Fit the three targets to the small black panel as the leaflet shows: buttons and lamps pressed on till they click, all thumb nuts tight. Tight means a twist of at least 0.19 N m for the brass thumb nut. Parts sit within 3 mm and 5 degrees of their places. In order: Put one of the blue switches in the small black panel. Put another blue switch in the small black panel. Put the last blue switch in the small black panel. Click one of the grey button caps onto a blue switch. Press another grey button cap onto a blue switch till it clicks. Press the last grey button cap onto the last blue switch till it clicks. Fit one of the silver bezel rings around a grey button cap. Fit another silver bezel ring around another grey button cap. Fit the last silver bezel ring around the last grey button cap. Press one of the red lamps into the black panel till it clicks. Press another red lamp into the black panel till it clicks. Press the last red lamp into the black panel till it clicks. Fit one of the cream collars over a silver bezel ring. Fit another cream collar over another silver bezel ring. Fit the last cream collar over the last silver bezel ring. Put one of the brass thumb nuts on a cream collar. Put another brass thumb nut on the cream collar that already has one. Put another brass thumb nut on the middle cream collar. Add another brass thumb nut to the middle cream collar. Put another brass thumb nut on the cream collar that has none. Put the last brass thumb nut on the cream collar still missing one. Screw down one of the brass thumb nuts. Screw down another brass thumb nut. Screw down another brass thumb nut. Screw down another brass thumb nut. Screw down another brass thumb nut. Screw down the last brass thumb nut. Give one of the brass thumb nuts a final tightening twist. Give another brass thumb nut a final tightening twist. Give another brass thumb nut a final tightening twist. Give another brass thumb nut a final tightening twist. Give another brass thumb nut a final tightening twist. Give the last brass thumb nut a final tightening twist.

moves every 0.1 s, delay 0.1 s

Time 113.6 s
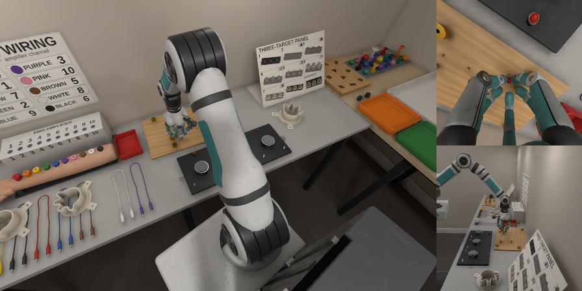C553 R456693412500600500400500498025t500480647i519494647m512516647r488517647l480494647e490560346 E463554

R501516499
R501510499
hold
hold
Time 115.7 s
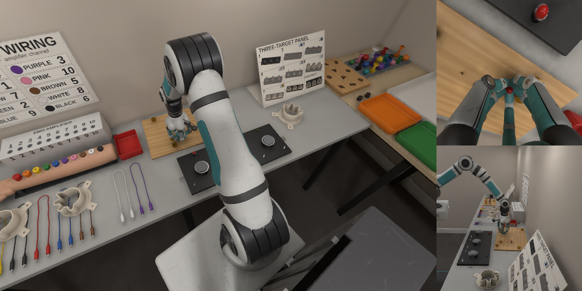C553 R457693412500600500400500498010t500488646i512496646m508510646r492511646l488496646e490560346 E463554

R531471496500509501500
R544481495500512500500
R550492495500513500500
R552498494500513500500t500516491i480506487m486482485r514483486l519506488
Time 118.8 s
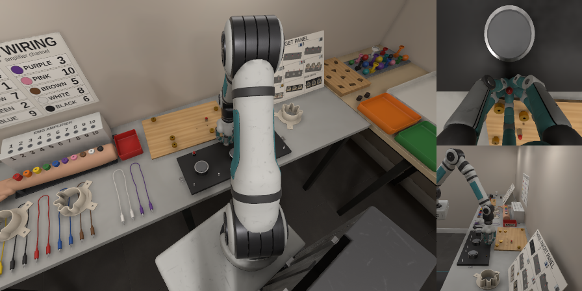C553 R511698406500600501412500548009t500488646i511495645m508510646r492510646l488496645e515553347 E463554

hold
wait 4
R500499500
hold
Ri474508480m482477479r518478479l526508480
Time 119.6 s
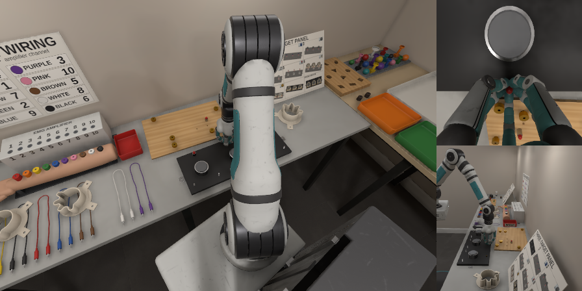C553 R511697406500600500412500548010t500488646i511496645m508510646r492510646l488496646e515553346 E463554

hold
hold
R500499499
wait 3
Rt500514492i482506488m488484487r512485488l518505488
Rt500503499i495501498m497496498r503496498l505501498
Rt500499500i501500500m500501500r500501500l499500500
hold
Rt500500499i500500499m500500499r500500499l500500499
Rt500500499i500500499m500500499r500500499l500500499
Rt500497499i503499499m502503499r498503499l497499499
Rt500494500i506498500m503505500r497505500l494498500
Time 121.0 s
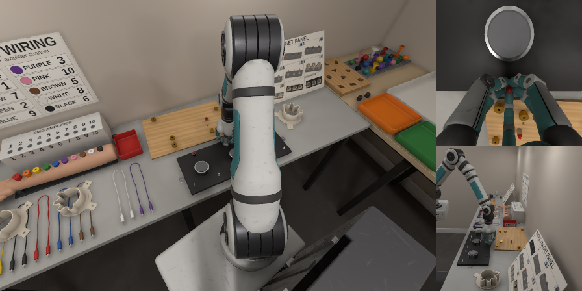C553 R511697406500600500412500548014t500485646i514495646m509512646r490512646l485495646e515552345 E463554

Rt500493499i507498500m503505500r497505500l494498500
Rt500496500i504499501m502503501r498503501l497499501
Rr500501501
Rt500501501
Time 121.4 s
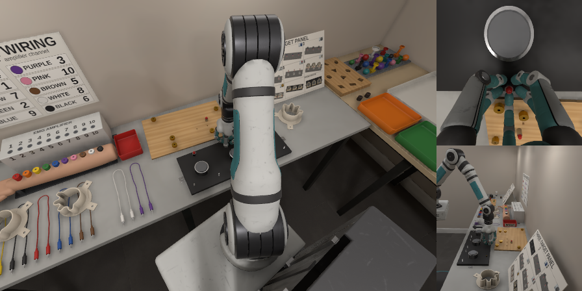C553 R511697406500600500412500548026t500479646i520493646m512517647r488517647l480494646e515552345 E463554

hold
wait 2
R500488500
R498477502
R490475514
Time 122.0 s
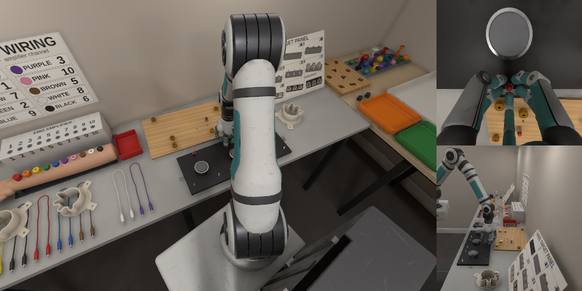C553 R510693406500600500412500548025t500480647i519493646m512517647r488517647l481494646e515550343 E463554

R481480528
R474488537
R472495539
R471499540
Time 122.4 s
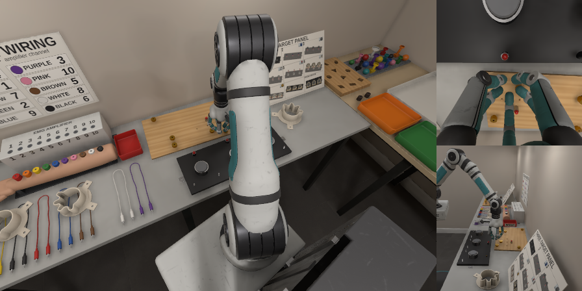C553 R500687421501600500412501548025t500480647i519493646m512517647r488517647l481494646e511554347 E463554

R472499540
R475499536
R478499531
R483499524
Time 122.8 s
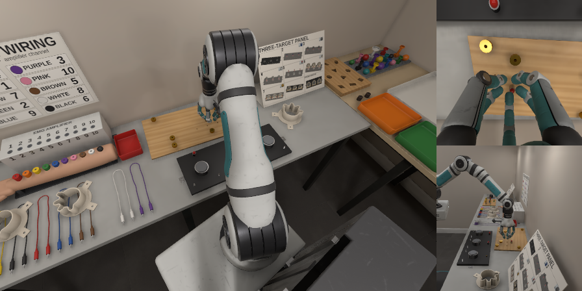C553 R489687436501600500412501548025t500480647i519493646m512517647r488517647l481494646e506565355 E463554

R487499517
R493499508
hold
R501499499
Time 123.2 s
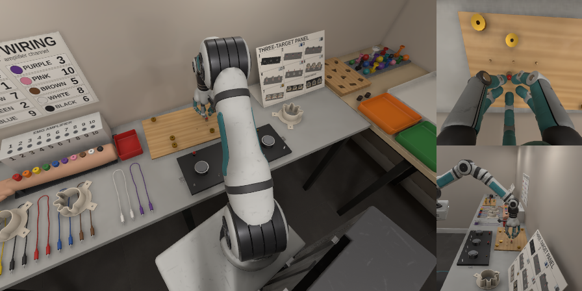C553 R485687441500600500412500548025t500480647i519493646m512517647r488517647l481494646e504568358 E463554

hold
R501500500
R501507500
R501515499
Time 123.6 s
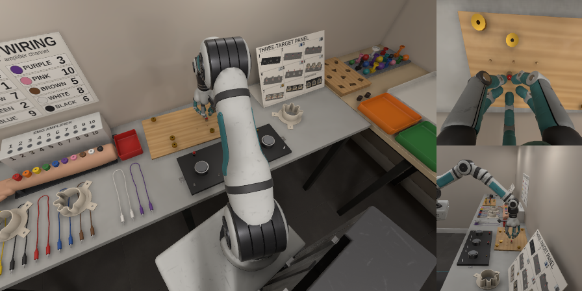C553 R486688441500600500412500548025t500480647i519493646m512517647r488517647l481494646e504569358 E463554

R501520499
R501520499
R500516499
R500509499
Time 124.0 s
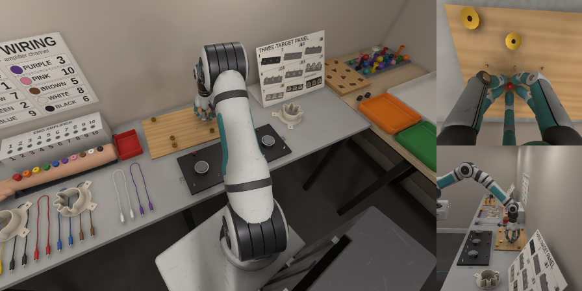C553 R486697441500600500412500548025t500480647i519493646m512517647r488517647l481494646e503574361 E463554

R500504499
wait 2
Rt500502500m499499500r501498500l501500500
Rt500505500i496502501m497496500r503495500l504501500
Rt500505500
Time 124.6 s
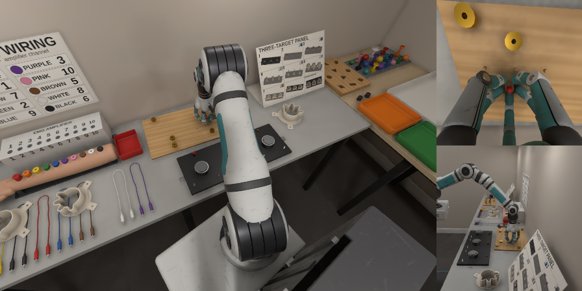C553 R486698441500600500412500548024t500481647i519493646m512516647r488516647l481494646e503574361 E463554

Rt500505500i496502500m497496500r503495500l505502500
Rt500505500i494502500m497496500r504495500l505502500
Rt500505500i494502500m497496500l505502500
Rt500500499m499499500r501499499l505502500
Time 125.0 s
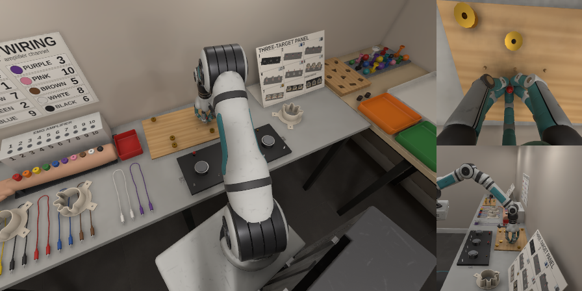C553 R486698441500600500412500548013t500486647i515495647m509512647r491511648l486496647e503574361 E463554

Rt500506496i493502495m495494495r505493494l506502496
Rt500513492i483505488m489485488r512484487l516505489
Rt500519489i475508481m484478482r517477481l524507482
Rt500521487i473509479m484477480r518476479l526508480
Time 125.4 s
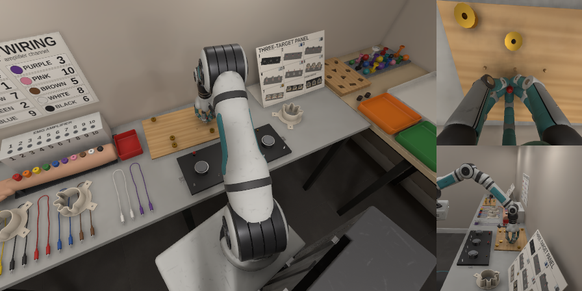C553 R486698441500600500412500548010t500487646i513496647m508511646r492510647l488496646e503574361 E463554

Rm483477480r518476479l526508480
Rt500521486
Rr517475478
hold
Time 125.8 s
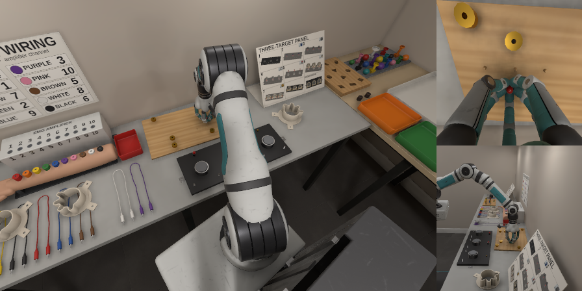C553 R486698441500600500412500548009t500488646i512496646m507511646r493510646l488496646e503574361 E463554

R501497499
R501486499
R502473499
R512465496
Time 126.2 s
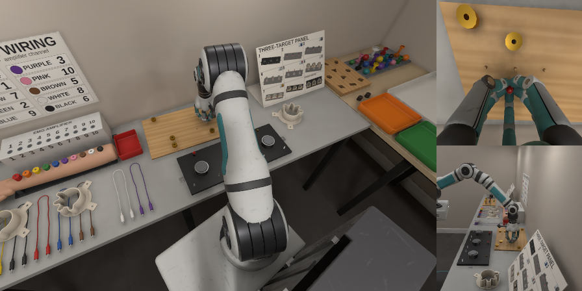C553 R486694441500600500412500548009t500488646i512496646m507511646r493510646l488496646e504571359 E463554

R524464492
R538474488
R548488485
R552497484m484476479l525509480
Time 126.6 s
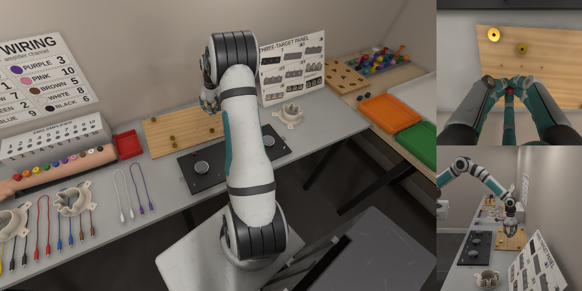C553 R498682438500600501412500548009t500488646i512496646m507511646r493510646l488496646e511561354 E463554

R552499484
R552499484
R553499484
R553499484
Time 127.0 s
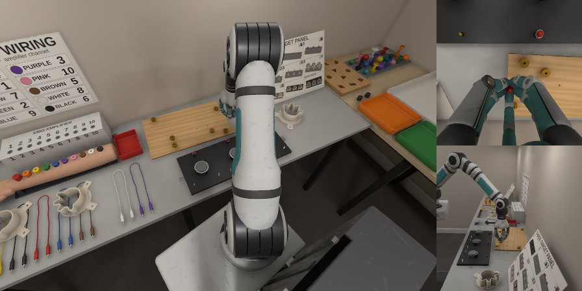C553 R521682431500600500412500548009t500488646i512496646m508511646r493510646l488497646e521557350 E463554

R552500484
R549504485
R545510486
R530518490
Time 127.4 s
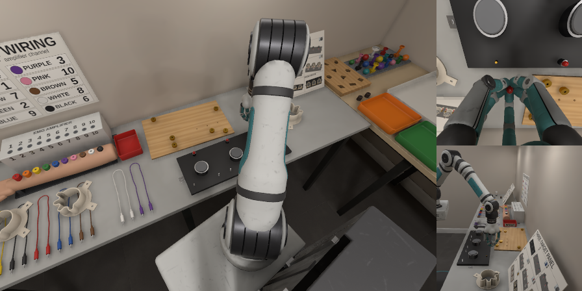C553 R542683425500600500412500548009t500488646i512496646m508511646r493510646l488497646e531556348 E463554

R513525495
R503522498
R500515499500500500500
R499506499
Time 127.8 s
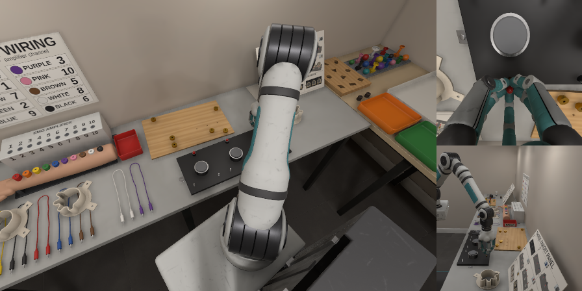C553 R548693423500600500412500548009t500488646i512496646m508511646r493510646l488497646e533560351 E463554

Ri474510480m484476480r517475479l525507481
R500499499
hold
hold
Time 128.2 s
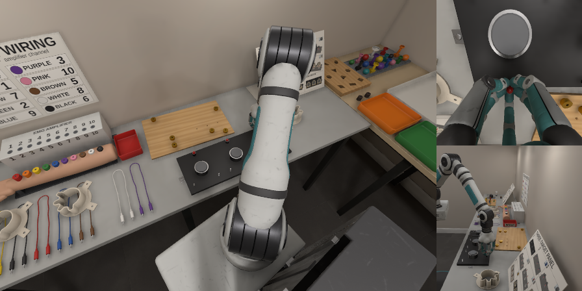C553 R548694423500600500412500548009t500488646i513496646m508511646r493510647l488496646e533560352 E463554

hold
R499498498
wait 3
Ri473510479l525509481
R500500499
R500502499
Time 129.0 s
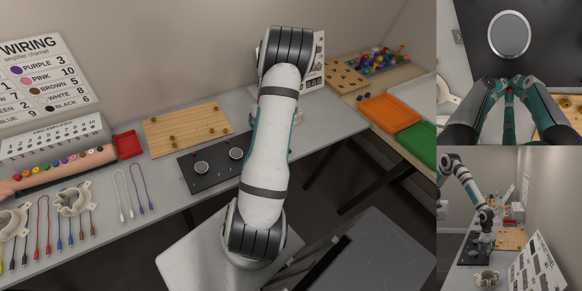C553 R548694423500600500412500548009t500488646i512496646m508511646r493510647l488496646e533560352 E463554

R500504499
R500504499
R500504499
R500504499
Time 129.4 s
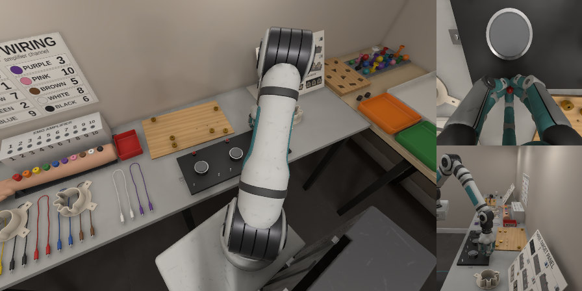C553 R548696423500600500412500548009t500488646i512496646m508511646r493510647l488497646e533562353 E463554

R500505499
R500505498
R500507498
R500509498
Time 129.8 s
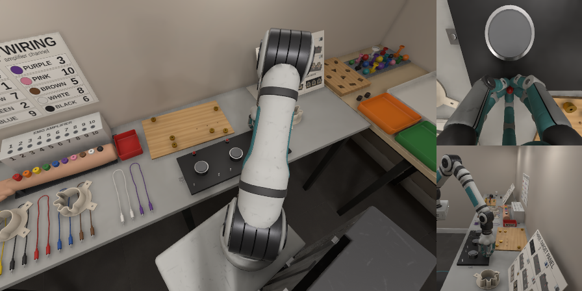C553 R548697424500600500412500548009t500488646i512496646m508511646r493510647l488497646e533562354 E463554

R500510498
Ri473508480m483477479r518476478l526508480
R500500500500500500500
R500500499
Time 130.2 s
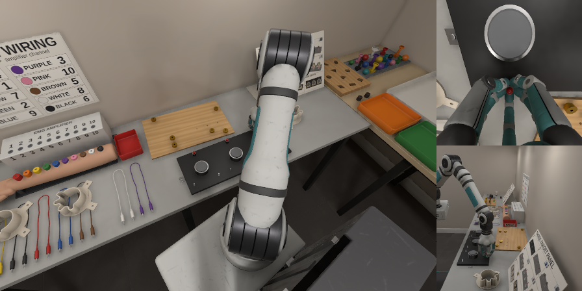C553 R548698424500600500412499548009t500488646i512496646m508511646r493510647l488497646e534562354 E463554

R500501499
hold
hold
hold
R500499499
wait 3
Rt500517489i478508484m487481484r515479483l522507484
Rt500507497i491503495m495492495r506492495l509503495
Rt500499500i500499500m500500501r500501500l499500500
Rm500501500
Rt500499499i500500499r500500499
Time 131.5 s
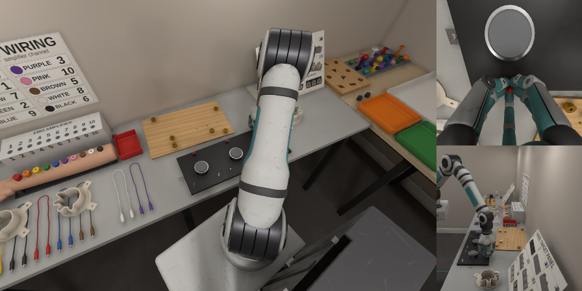C553 R548697423500600500412500548013t500486647i514495647m509512647r492512647l486496646e533562353 E463554

Ri500500499m500500499r500500499l500500499
Rt500498499i502500499m501502499r499502499l498499499
Rt500494500i505498500m504505500r496506500l494498500
Rt500493500i506498500m504505500r495506500l494498500
Rt500496501r497504500l496499501
Ri502500500m501501500r499501500
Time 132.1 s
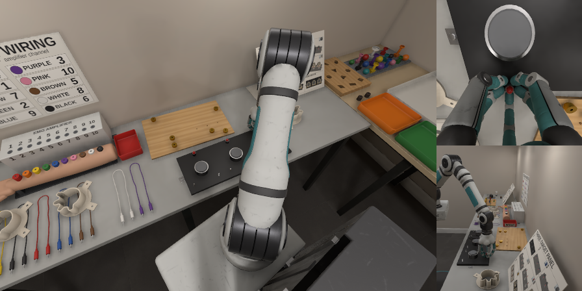C553 R548697423500600500412500548025t500480646i519494646m512516646r488517647l481494646e533562353 E463554

hold
Ri499500501
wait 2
R500492499
R500484498
R500476498
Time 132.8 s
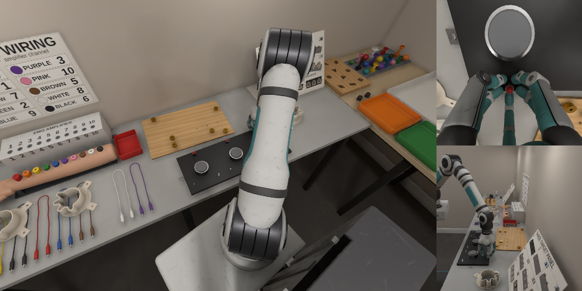C553 R548696423500600500412500548026t500479647i519493647m512517646r488517647l480494646e533560352 E463554

R500472498
R500474499
R500479499499500500500
R500488499
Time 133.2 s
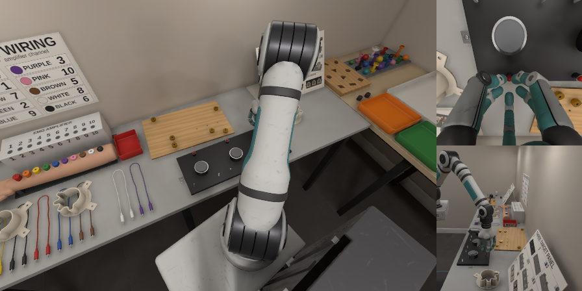C553 R548685423500600500412500548026t500479647i519493647m512517646r488517647l480494646e532555347 E463554

hold
R500499499
hold
Ri501500500m500500501l499499500
Rt500490504i513496504m506508504r494508504l487495505
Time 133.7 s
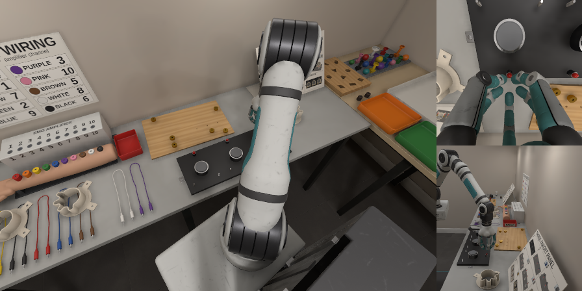C553 R548683423500600500412500548026t500479647i519493647m512517646r488517647l480494646e532555347 E463554

Rt500468507i536488507m519526507r481526507l456485507
Rt500444503i570478497m531543504r469543504l424475494
Rt500444497i581474479m534547497r466547497l424476482
Rt500459493m526535493r474535493
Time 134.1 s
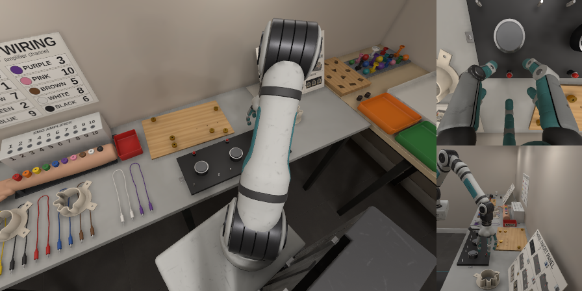C553 R548683423500600500412500548119t500430652i579474650m539553653r461553653l416473648e532555347 E463554

Rt500479494
Rt500492497i513496490l490496492
Rm502503499l492497493
R501498500t500506500m499499500r501499500
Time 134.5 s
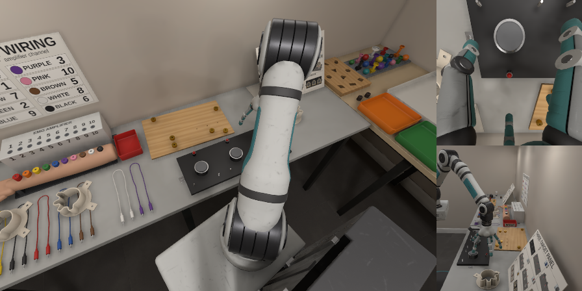C553 R548683423500600500412500548158t500410647i612464629m553572647r447572647l391464632e532555347 E463554

R507492503500501500500t500511500m497496500r503496500
R516487508500502500500t500513500m495493500r505493500
R529489517501504500500t500510500m494492500r506492500
R540495524500506500500t500507500m494491500r506492500
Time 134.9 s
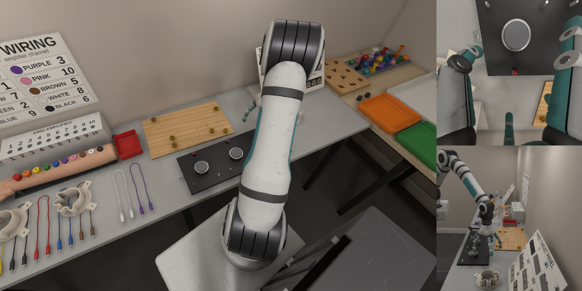C553 R555680428500600500414500551144t500423647i613464629m548566647r452565647l387463629e535557348 E463554

R546499527500508500500t500505500m493491500r507491500
R547500527500508500500t500504500m494491500r507491500
R546499527500507500500t500504500m494492500r507491500
R545499526501507499500t500505500m494491500r506492500
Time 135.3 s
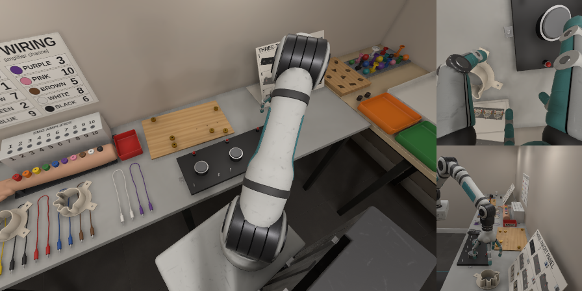C553 R575680440499600499420500560123t500429647i613464629m541555647r460555647l387463629e544569356 E463554

R541499524501507499500t500507500m493491500r506491500
R536499520501506499500t500508500m494492500r502497500
R528499516501505499500t500508500m497497500r503496500
R520499511501503500500t500508500m498498500r502497500
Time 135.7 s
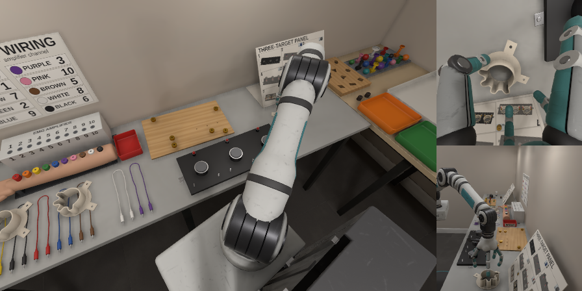C553 R591680450500600500426500568103t500439647i613464629m534547647r465548647l387463629e552584361 E463554

R511499506501502500500t500498500m499499500r501498500
Rt500505500i498501502m494492499r505493499l502501502
R499498499t500500499i500499500m499499500r501499500l500501500
Rt500504500l500500499
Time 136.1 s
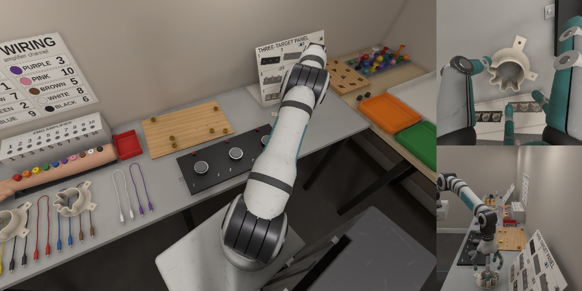C553 R593680451500600500427500569094t500442647i612464630m531542647r468543646l388464630e553587362 E463554

R500499499t500502500i501500499r499502500l499500499
R500505499l499499499
R499512499
R499520499500499500500
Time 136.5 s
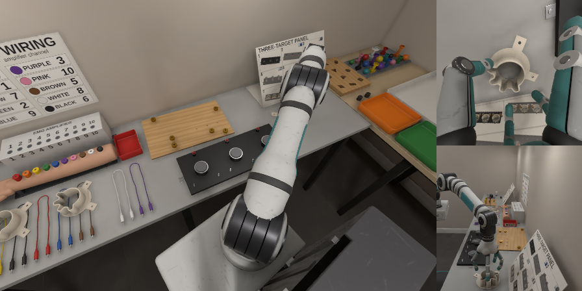C553 R593682451500600500427500568096t500443647i613464629m532545647r467545647l387463629e553588362 E463554

R499524499
R500523499
R500519499
R500513498
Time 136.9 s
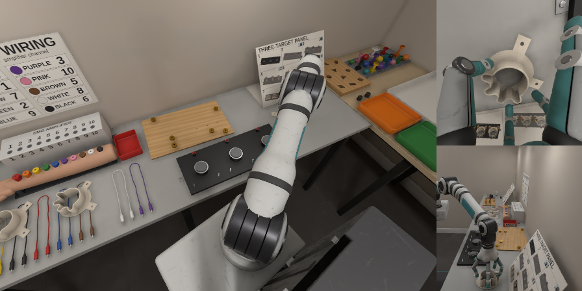C553 R593693451500600500427500568096t500444647i613464629m532545647r467545647l387463629e554594364 E463554

R499507498
R499502499
hold
R500499499
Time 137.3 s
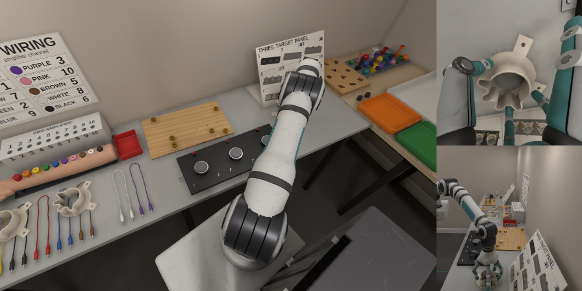C553 R593695451500600500427500568096t500444647i613464629m532545647r467545647l387463629e554595364 E463554

Rt500502500m499498500r501499500
Rt500505500m497496500r503496500
Rt500508500m495493500r505493500
Rt500510500m494491500r507491500
Rt500511500m494491500r507491500
Rt500508498i498500501m496494498r504495499l502501502
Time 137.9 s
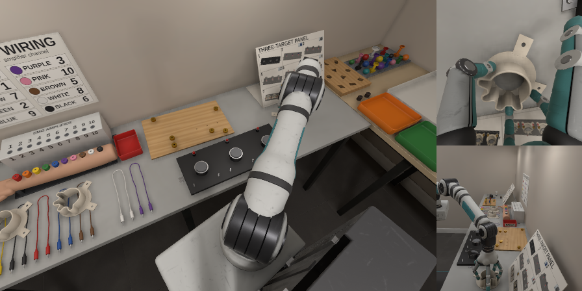C553 R593695451500600500427500568079t500452647i613464629m527538647r472538647l387463629e554595364 E463554

Rt500516495i495501505m491488496r508489497l505502504
Rt500526490i494502505m486481492r513481493l506502505
Rt500527490i494502505m485480492r515480492l506502505
Rt500528489i494502505m484478491r516479491l506502505
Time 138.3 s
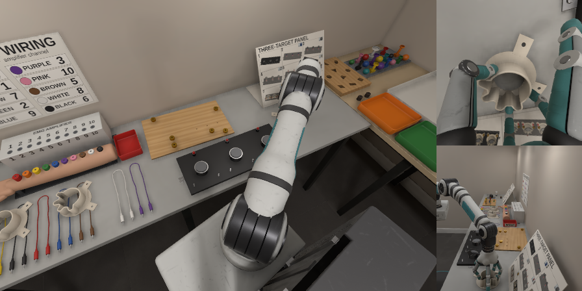C553 R593695451500600500427500568074t500456646i608465633m526536646r473537647l392465633e554595364 E463554

Ri494502505l506502505
Ri494502504l506502504
Ri494502504l506502504
R500496499i493502504l506502504
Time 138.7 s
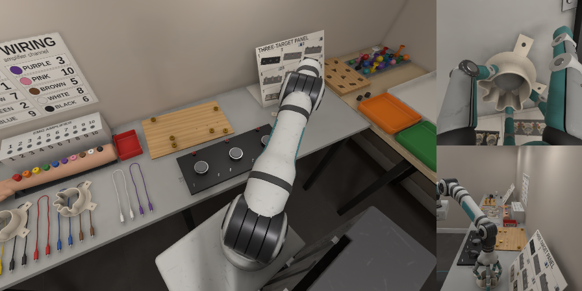C553 R593695451500600500427500568073t500456646i601467639m526536646r474537646l399467638e554595364 E463554

R500487499i493502504l507502504
R500476499i493502504l507502504
R500465498i494502503l506502503
R500458498i495502503l505502503
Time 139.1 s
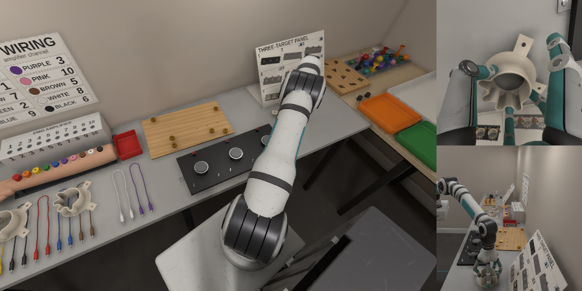C553 R593688451500600500427500568073t500456646i594470643m526536646r474537646l406469643e553590363 E463554

R500460499
R499469499
R499483499
hold
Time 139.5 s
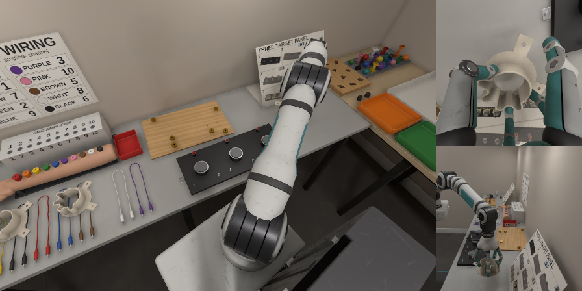C553 R593674451500600500427500568073t500456646i590471645m526536646r474537646l410471645e553585361 E463554

R500498498
hold
B500501500
B502508500
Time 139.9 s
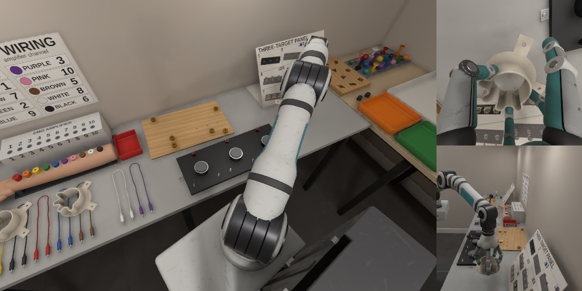C553 R593673451500600500427500568073t500456646i590471645m526536646r474537646l410471645e552585361 E463554

B505521500
B509536500
B512548500
B513554500
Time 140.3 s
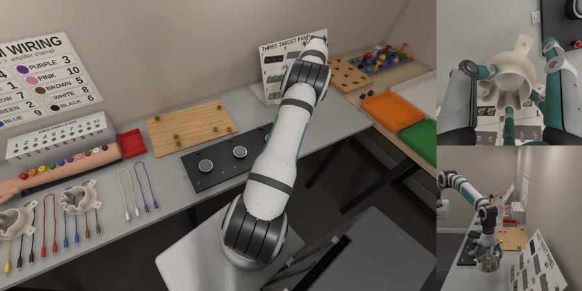C553 R592673451499600500426500568073t500456646i590471645m526536646r474537646l410471645e548584359 E463554

B513554500
B512550500
B510541500
B507529500
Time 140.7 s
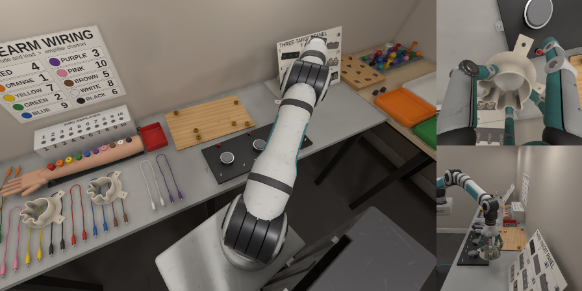C553 R593673451500600500427500568073t500456646i590471645m526536646r474537646l410471645e552585361 E463554

B503514500
hold
hold
hold
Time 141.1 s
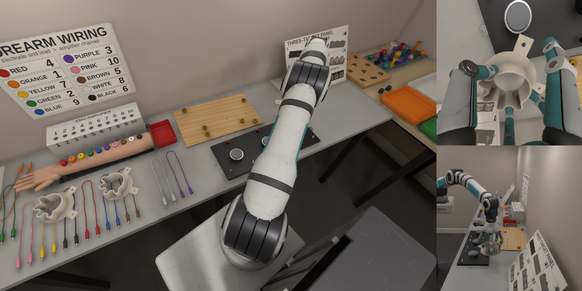C553 R593673451500600500427500568073t500456646i590471645m526536646r474537646l410471645e553585361 E463554

hold
hold
hold
hold
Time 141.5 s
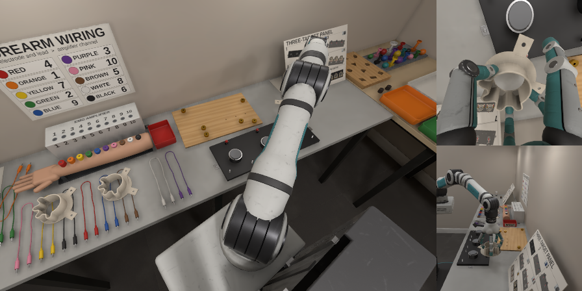C553 R593673451500600500427500568073t500456646i590471645m526536646r474537646l410471645e553584361 E463554

R500498492500492500500
R500498485500484500500
R500498478500477500500
R500498474500472500500
